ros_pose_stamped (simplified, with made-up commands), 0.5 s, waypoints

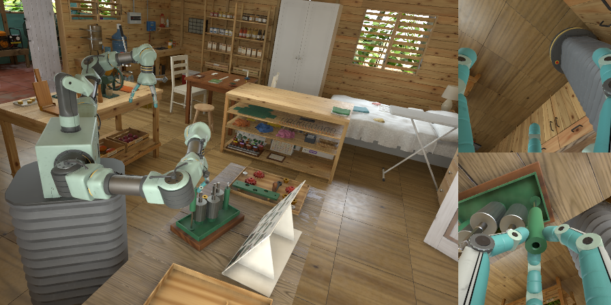R 463 -162 240, 0 0 -100, -96 29 0, 19, tips 0 -16 146, 17 10 146, -15 8 146. L 329 440 413, 0 0 -100, 44 -90 0, 142, tips 0 82 147, 71 -41 147, -71 -41 147. Base. Camera 216 -1167 910, 32 84 -43, 95 -30 10
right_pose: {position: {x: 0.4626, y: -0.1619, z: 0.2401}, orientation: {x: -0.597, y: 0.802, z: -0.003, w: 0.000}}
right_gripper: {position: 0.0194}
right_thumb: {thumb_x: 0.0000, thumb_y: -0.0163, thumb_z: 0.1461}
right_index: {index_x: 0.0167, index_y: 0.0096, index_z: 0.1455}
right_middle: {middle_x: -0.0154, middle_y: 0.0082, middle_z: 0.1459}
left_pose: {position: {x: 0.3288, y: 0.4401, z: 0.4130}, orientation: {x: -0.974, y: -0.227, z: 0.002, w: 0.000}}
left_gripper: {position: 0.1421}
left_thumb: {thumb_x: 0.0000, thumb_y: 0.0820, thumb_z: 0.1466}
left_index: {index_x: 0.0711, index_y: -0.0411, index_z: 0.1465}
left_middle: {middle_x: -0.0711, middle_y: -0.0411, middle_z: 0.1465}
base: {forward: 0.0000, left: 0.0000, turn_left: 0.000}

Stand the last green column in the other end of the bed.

right_pose: {position: {x: 0.4618, y: -0.1635, z: 0.1585}, orientation: {x: -0.597, y: 0.802, z: -0.003, w: 0.000}}
right_gripper: {position: 0.0045}
right_thumb: {thumb_x: 0.0000, thumb_y: -0.0010, thumb_z: 0.1388}
right_index: {index_x: -0.0008, index_y: -0.0007, index_z: 0.1357}
right_middle: {middle_x: 0.0024, middle_y: -0.0037, middle_z: 0.1350}
left_pose: {position: {x: 0.3287, y: 0.4399, z: 0.4131}, orientation: {x: -0.974, y: -0.227, z: 0.002, w: 0.001}}
base: {forward: -0.0001, left: 0.0000, turn_left: -0.001}
